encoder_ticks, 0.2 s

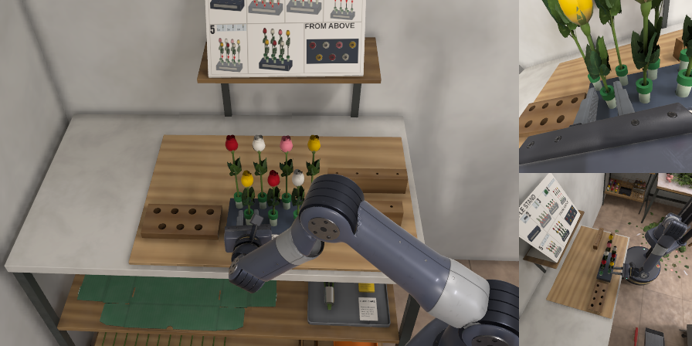R joints -28 64 79 81 -64 -38, 660 97 922, 75 -61 -27, -63 -78 0, 28. Torso joints 529. Base. Camera -80 624 2014, 55 -42 -72, -65 -76 -5
1727,2774,2952,2975,1322,1616,28,529,0,0,2048

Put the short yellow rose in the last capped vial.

1696,2760,2973,2999,1302,1619,28,529,0,0,2048
